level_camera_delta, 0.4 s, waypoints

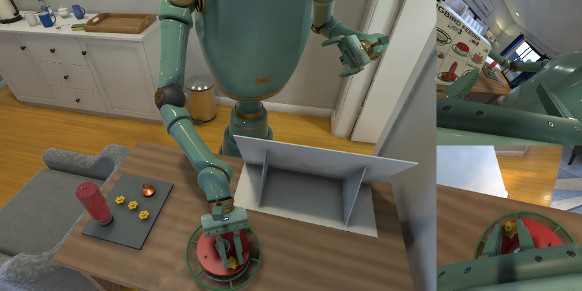R -1 655 274, 17 65 -74, -97 -1 -23, 27. L 363 409 825, -86 -8 -51, -38 -57 73, 110. Base. Camera 715, -4 69 72, 100 6 0

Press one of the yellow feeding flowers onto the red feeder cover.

R500500499500500500492 L500500500500500500500 B500500500
